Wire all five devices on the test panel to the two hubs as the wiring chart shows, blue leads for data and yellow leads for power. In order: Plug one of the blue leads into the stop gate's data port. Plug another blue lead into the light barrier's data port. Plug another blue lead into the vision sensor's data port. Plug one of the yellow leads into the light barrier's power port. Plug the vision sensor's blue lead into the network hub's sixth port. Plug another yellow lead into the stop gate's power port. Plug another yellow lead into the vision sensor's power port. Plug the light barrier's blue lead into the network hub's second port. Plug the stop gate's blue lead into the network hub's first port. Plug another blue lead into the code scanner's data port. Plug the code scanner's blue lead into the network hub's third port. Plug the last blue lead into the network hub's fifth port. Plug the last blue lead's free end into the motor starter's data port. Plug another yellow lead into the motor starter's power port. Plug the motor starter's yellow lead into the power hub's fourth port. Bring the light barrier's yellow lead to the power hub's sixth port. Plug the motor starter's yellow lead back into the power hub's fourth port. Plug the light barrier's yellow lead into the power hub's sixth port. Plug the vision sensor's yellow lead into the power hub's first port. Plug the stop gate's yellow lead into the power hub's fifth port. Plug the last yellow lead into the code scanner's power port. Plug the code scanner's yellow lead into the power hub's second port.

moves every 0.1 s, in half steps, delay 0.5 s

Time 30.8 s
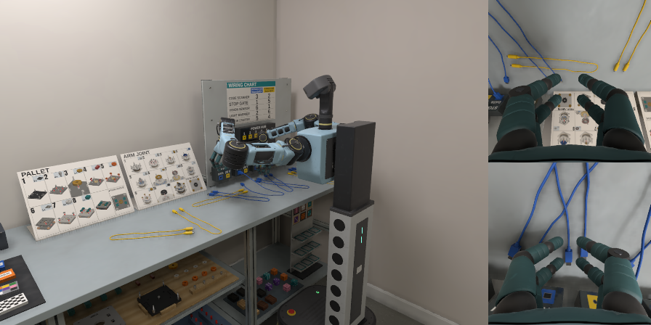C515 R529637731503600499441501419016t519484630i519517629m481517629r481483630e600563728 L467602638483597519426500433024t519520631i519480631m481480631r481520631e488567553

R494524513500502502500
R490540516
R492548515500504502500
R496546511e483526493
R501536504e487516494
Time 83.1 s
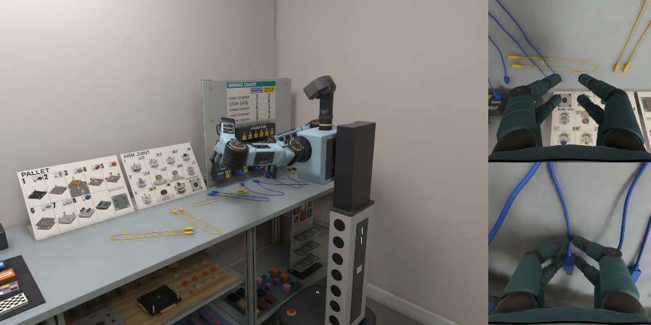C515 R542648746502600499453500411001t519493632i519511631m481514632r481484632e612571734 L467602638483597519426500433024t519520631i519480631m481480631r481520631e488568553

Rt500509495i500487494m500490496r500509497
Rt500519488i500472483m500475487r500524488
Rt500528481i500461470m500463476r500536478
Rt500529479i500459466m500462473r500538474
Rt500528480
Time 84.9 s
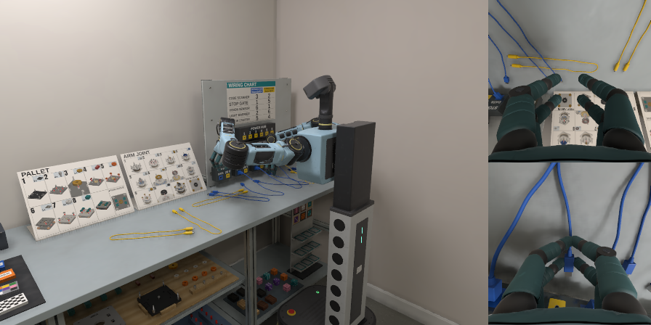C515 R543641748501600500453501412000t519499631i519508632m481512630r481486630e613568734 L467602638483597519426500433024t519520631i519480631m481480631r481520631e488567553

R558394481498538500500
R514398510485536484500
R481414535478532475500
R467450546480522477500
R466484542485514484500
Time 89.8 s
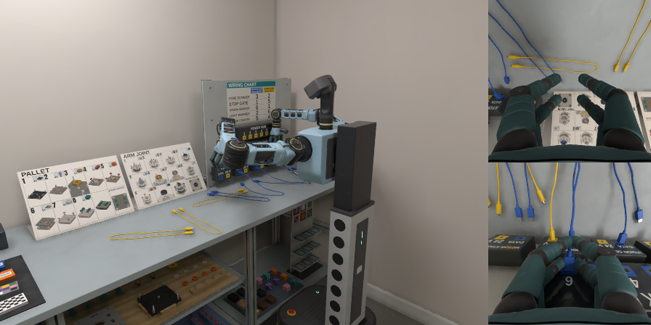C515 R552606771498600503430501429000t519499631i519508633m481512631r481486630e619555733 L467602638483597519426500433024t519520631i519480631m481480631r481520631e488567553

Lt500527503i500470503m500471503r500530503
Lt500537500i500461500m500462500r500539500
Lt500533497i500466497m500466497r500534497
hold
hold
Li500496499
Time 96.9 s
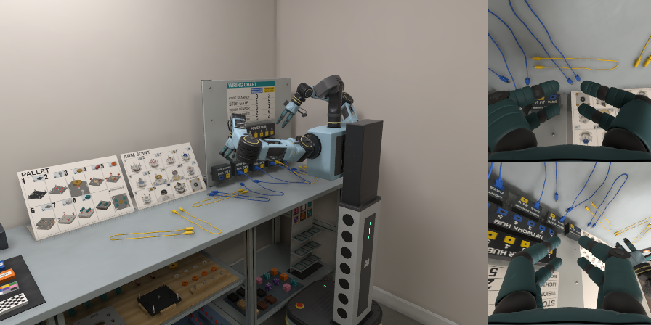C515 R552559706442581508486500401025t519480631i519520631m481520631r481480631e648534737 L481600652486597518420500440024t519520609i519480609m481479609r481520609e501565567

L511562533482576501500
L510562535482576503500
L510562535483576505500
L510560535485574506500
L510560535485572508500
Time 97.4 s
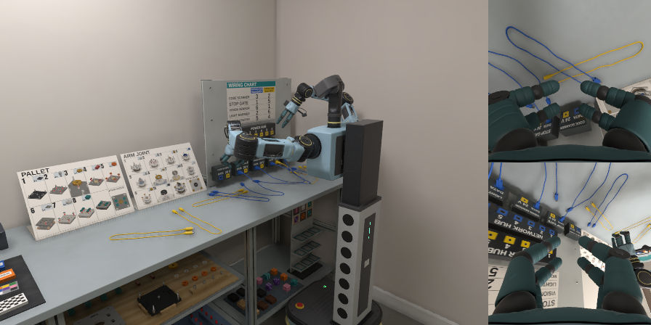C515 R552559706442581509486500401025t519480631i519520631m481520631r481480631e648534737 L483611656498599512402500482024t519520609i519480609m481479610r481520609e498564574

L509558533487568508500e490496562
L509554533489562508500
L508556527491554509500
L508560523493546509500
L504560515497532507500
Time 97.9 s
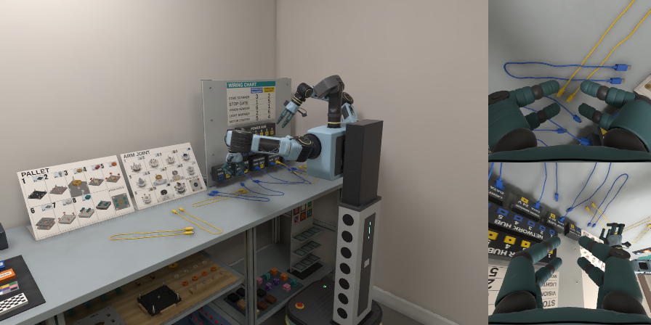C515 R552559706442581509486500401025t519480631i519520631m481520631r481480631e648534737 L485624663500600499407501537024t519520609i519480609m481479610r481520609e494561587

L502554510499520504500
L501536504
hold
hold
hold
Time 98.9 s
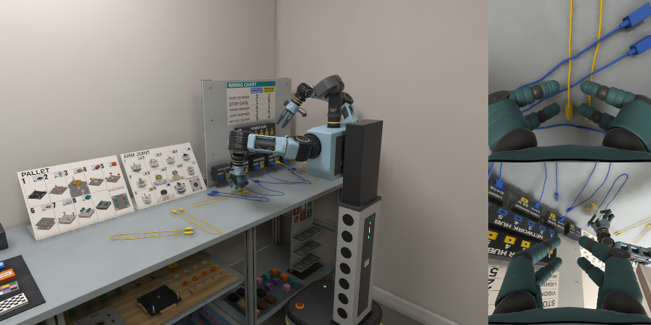C515 R552559706442581508486500401025t519480631i519520631m481520631r481480631e648534737 L486644671490599491438500579024t519520609i519480609m481479610r481520609e492564602

L508540501
L506528499
L504514499
hold
L502502500
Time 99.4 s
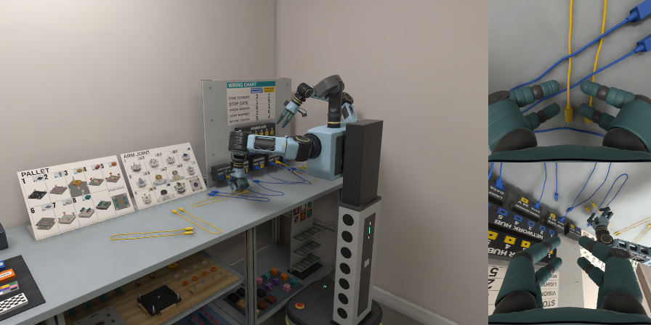C515 R552559706442581508486500401025t519480631i519520631m481520631r481480631e648534737 L487648672490599491438501578024t519520609i519480609m481479610r481520609e492565604

hold
hold
Lt500495500i500505500m500505500r500495500
hold
Lt500495500i500505500m500505500r500495500
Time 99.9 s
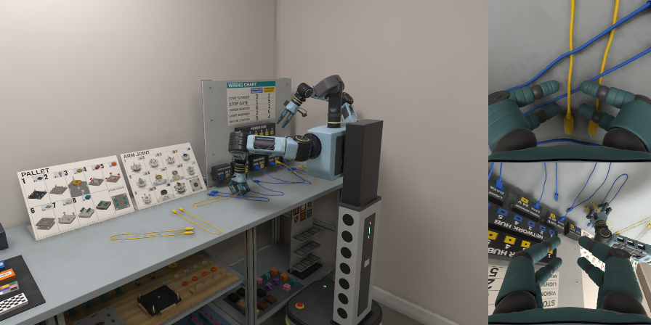C515 R552559706442581508486500401025t519480631i519520631m481520631r481480631e648534737 L488654672489599491437500578024t519520609i519480609m481479610r481520609e491567607

Lt500495500i500505500m500505500r500495500
Lt500495500i500505500m500505500r500495500
Lt500495500i500505500m500505500r500495500
Lt500495500i500505500m500505500r500495500
Lt500495500i500505500m500505500r500495500
Lt500495500i500505500m500505500r500495500
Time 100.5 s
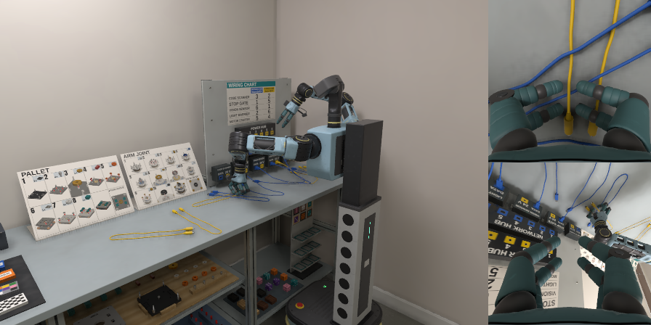C515 R552559706442581508486500401025t519480631i519520631m481520631r481480631e648534737 L488655672489599491437500578014t519515609i519485609m481484609r481515609e491567607

Lt500495500i500505500m500505500r500495500
L502502498t500495500i500506499m500506499r500494499
Lt500494500i500506499m500501499r500499499
L502502498t500498498i500503497m500503497r500497497
Lt500496496i500508494m500507495r500493495
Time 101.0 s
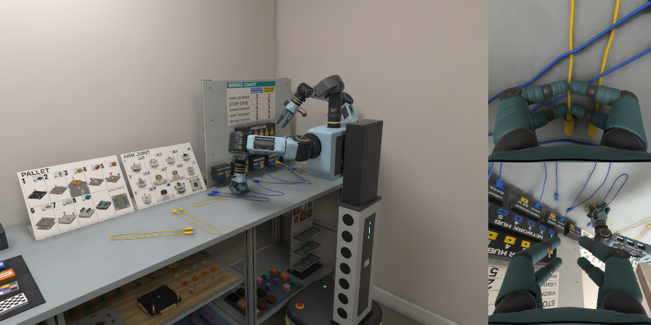C515 R552559706442581508486500401025t519480631i519520631m481520631r481480631e648534737 L488655672489599491437500578000t519507609i519492609m481491609r481509609e491567607

Lt500493493i500512490m500511492r500489492
Lt500491492i500514488m500514490r500486490
hold
Lt500493495i500512491m500512492r500488492
Lt500495496i500509493m500507495r500492495
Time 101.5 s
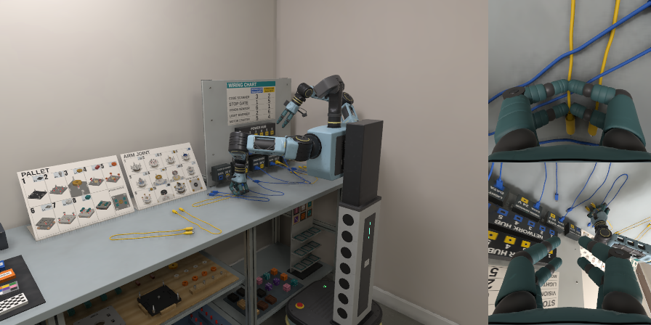C515 R552559706442581508486500401025t519480631i519520631m481520631r481480631e648534737 L488655672489599492437500578000t519505611i519493612m481492610r481508610e491567607

Lt500495497i500508495m500506496r500494496
hold
hold
Li500509493m500507495r500493495
Lt500494495m500508494r500492494
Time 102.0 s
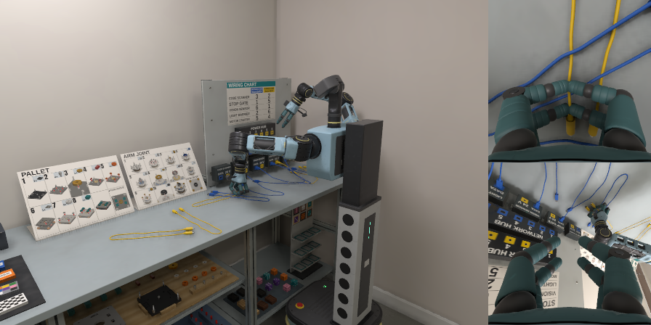C515 R552559706442581508486500401025t519480631i519520631m481520631r481480631e648534737 L488655672489599491437500578000t519504610i519494611m481494609r481506609e491567607

Li500511491m500509493r500491493
L502492500t500493495m500510493r500490493
L505472503500496500500t500495497i500508494m500507496r500493496
L507448509500490500500
L517424518502478498500r500493495
L527412530502464498500t500494496i500509493m500508494r500492494
L539416542503448495500t500494495i500510492m500509493r500491493e509466529
L547430553503434495500t500493495i500511491m500510492r500490492
L552446561505426495500t500492494i500512490m500511491r500489491
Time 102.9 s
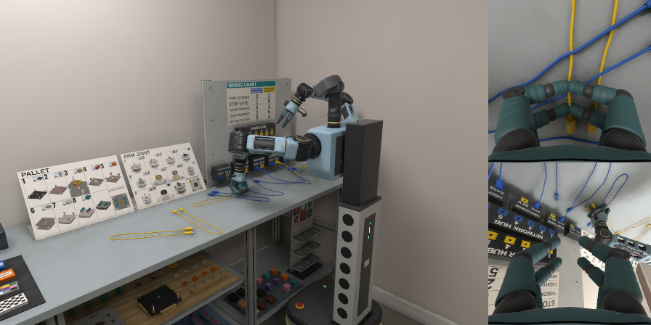C515 R552559706442581508486500401025t519480631i519520631m481520631r481480631e648534737 L488652672489599491436500577000t519504610i519494611m481493610r481506610e491566606

L557462564506422497500i500513489m500512490r500488490
L559474566508420497500t500492493
L559484566508420499500e515490558
L560492570508420499500t500492494e520490564
L562498571508420499500e523494565
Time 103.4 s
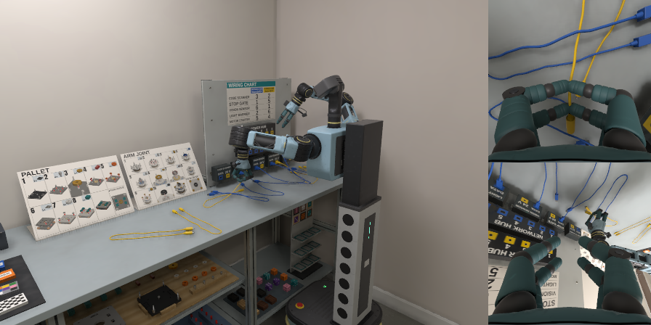C515 R552559706442581508486500401025t519480631i519520631m481520631r481480631e648534737 L495637680494599491415500552000t519504610i519494611m481493610r481506610e493560610

L560502573508422501500e527496569
L556504572508424501500e529500568
L551508569508430501500e530502564
L542514562506436501500e532504562
L534520559507444503500e531510556
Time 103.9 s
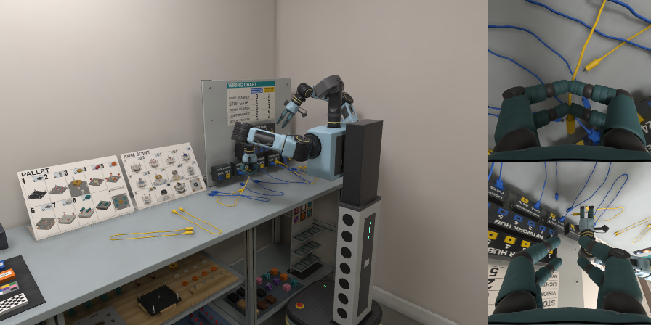C515 R552559706442581509486500401025t519480631i519520631m481520631r481480631e648534737 L507632695500600494400500497000t519504609i519494611m481494610r481506610e496558622

L523528553505454503500
L511534545505466503500
L501536534504480501500
L497524519
L497512507
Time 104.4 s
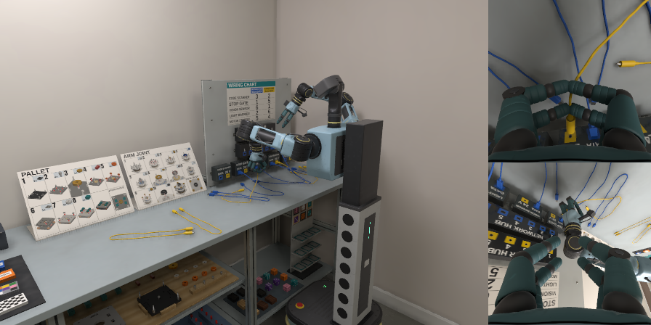C515 R553559706442581508486500401025t519480631i519520631m481520631r481480631e648534737 L517634710501600498415500448000t519504609i519494611m481494610r481506610e502557636

hold
hold
hold
hold
hold
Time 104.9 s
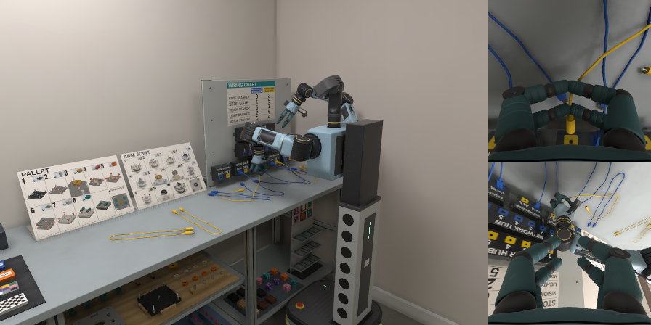C515 R553559706442581508486500401025t519480631i519520631m481520631r481480631e648534737 L519640718500600500426500432000t519504609i519494611m481494610r481506610e507561644

L500498498500498500500
hold
L500500498
hold
hold
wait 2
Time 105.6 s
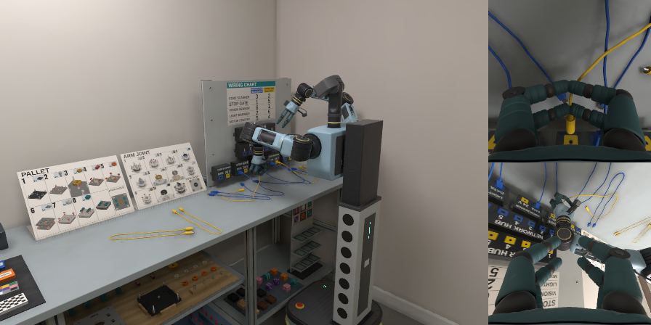C515 R553559706442581508486500401025t519480631i519520631m481520631r481480631e648534737 L518640718500600501427501432000t519504609i519494611m481494610r481506610e507562644

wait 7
L490498504496502499500
L480498513493504495500
L473498521493504495500
L473500522495504495500
L478500518
L484498513
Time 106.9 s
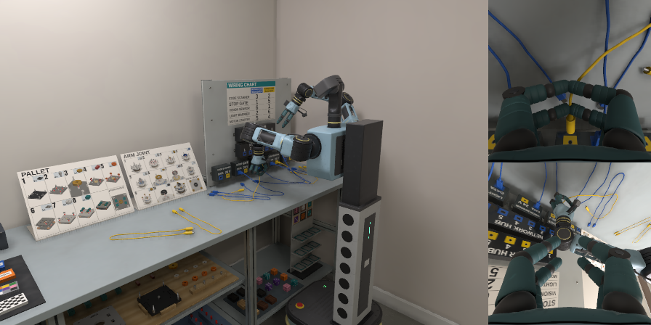C515 R553559706442581508486500401025t519480631i519520631m481520631r481480631e648534737 L518641718500600501427500432000t519504609i519494611m481494610r481506610e507562644

L491498507
hold
hold
hold
hold
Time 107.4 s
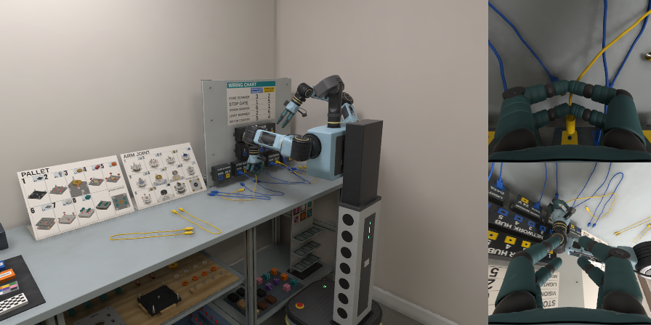C515 R552559706442581508486500401025t519480631i519520631m481520631r481480631e648534737 L513641722504600496425500434000t519504609i519494611m481494610r481506610e509566648

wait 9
Lt500491492i500515486m500514488r500486488
L502498500i500516486
L500498502
L497498505m500514488
L495500505
L493500507
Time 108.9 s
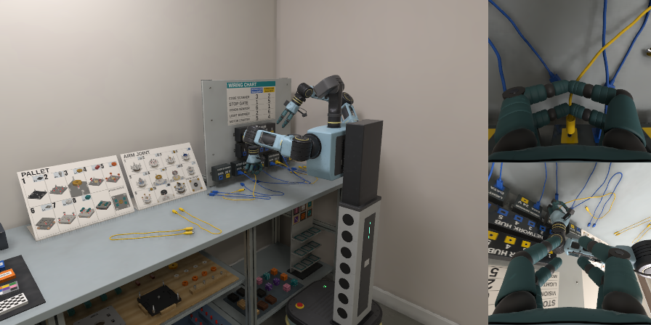C515 R553559706442581508486500401025t519480631i519520631m481520631r481480631e648534737 L512641723503600497425500434000t519504609i519494611m481494610r481506610e510567649

L491500507
L489500508
L487500508
L487500510
L486498512m500514488
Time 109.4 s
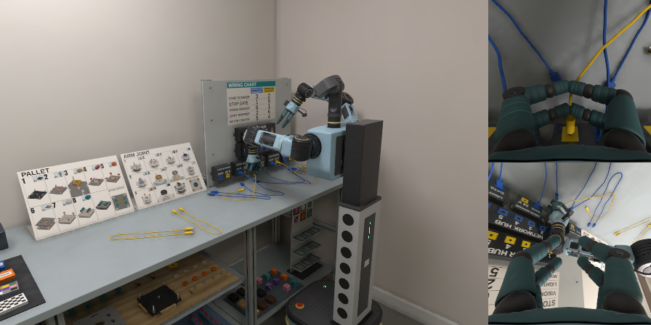C515 R553559706442581508486500401025t519480631i519520631m481520631r481480631e648534737 L512641724503600496425500434000t519504609i519494610m481494609r481506610e511567650

L486498514
L486498512
L500500498500500500500r500485487
hold
hold
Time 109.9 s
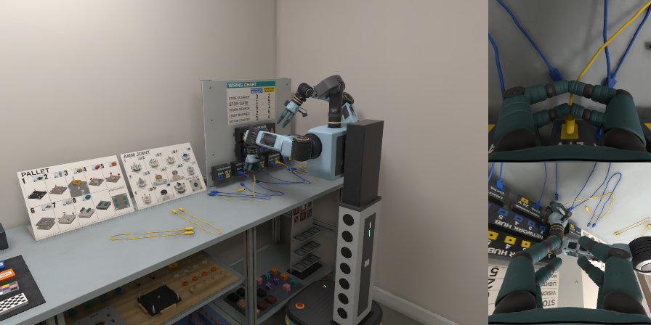C515 R553559706442581509486500401025t519480631i519520631m481520631r481480631e648534737 L510641726503600497425500434000t519504609i519494610m481494609r481506610e512569652

hold
hold
hold
hold
hold
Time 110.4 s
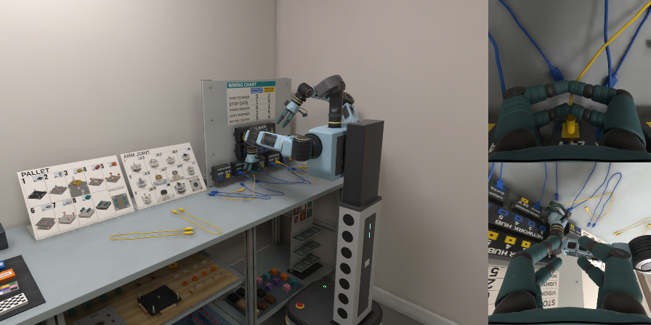C515 R552559706442581508486500401025t519480631i519520631m481520631r481480631e647534737 L510641726503600496425500434000t519504609i519494610m481494609r481506610e513569652

hold
hold
hold
hold
hold
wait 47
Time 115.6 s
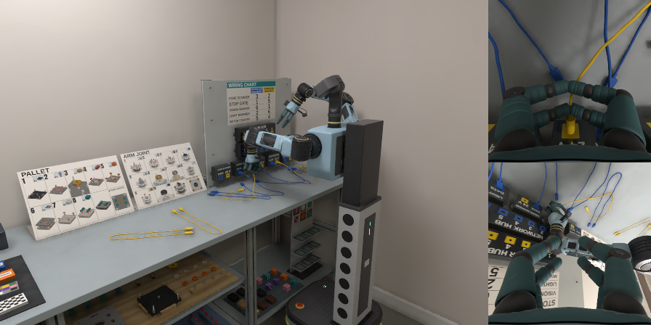C515 R553559706442581508486500401025t519480631i519520631m481520631r481480631e648534737 L510641726503600496425500434000t519504609i519494610m481494609r481506610e513569652

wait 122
L500500498
hold
hold
hold
hold
hold
L500500498
hold
L500498498t500491493i500515487r500486488
L498498498t500497496i500509491m500507493r500492492
L496496501t500507499i500497496m500497498r500503497
Lt500511500i500490499m500490500r500510499
Lt500511501i500489500m500489501r500511500
L498498498i500492501m500491501r500510500
Lm500496500r500504500
Lm500499500
Lr500499500
hold
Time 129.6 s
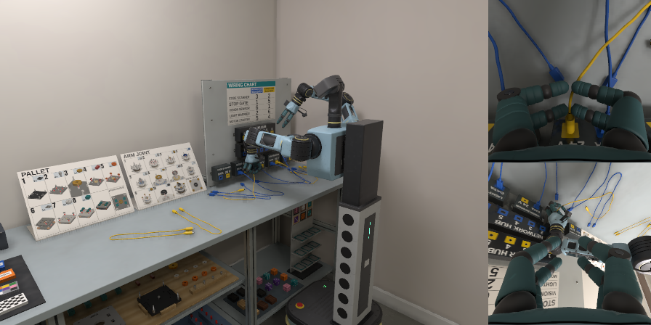C515 R553559706442581508486500401025t519480631i519520631m481520631r481480631e648534737 L510641726503600496425500434007t519512608i519489608m481489608r481511608e513569652

L501496494
L503482483
L503468465
L491458441
L472456415
L447466395500498500500e440462404
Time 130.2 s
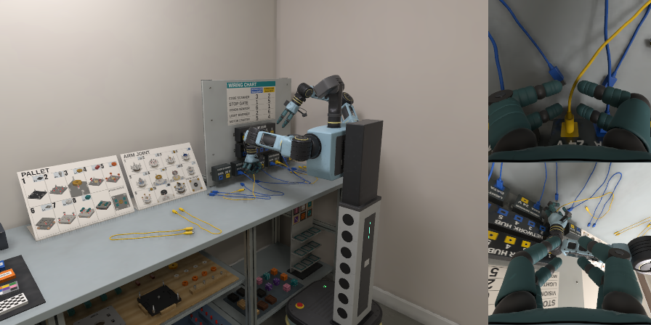C515 R553559706442581508486500401025t519480631i519520631m481520631r481480631e648534737 L510641726503600496425500434017t519517609i519483609m481483609r481517609e513569652

L428476380
L413488370
L406494365
L399498364e464498378
L398500366
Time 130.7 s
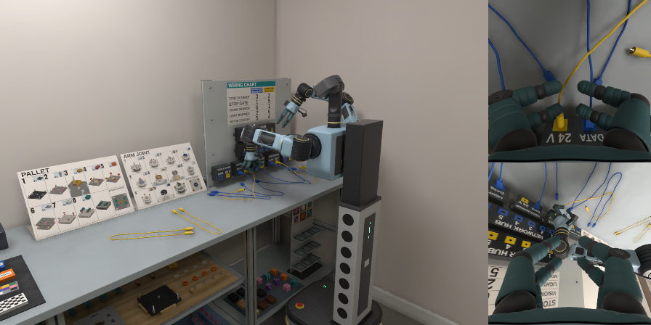C515 R553559706442581508486500401025t519480631i519520631m481520631r481480631e648534737 L508635718503600497425500434017t519517609i519483609m481483609r481517609e506564644

L399500364
L401500364496498501500
L403500363e500514395
L403502363e505516404
L401504364498498500500e510518411
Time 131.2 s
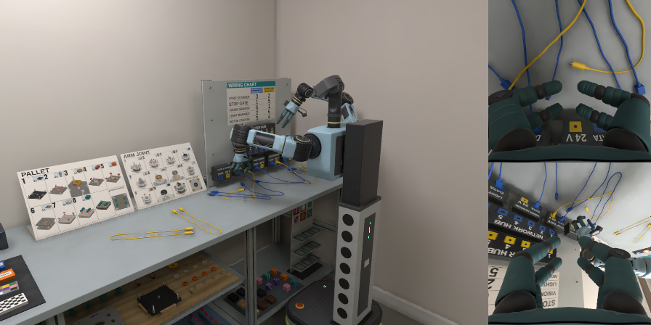C515 R552559706442581508486500401025t519480631i519520631m481520631r481480631e648534737 L491632693503600498425501433017t519517609i519483609m481483609r481517609e494560618

L401508362e513522419
L399512362e514522433
L397514362
L397514364
L402516368
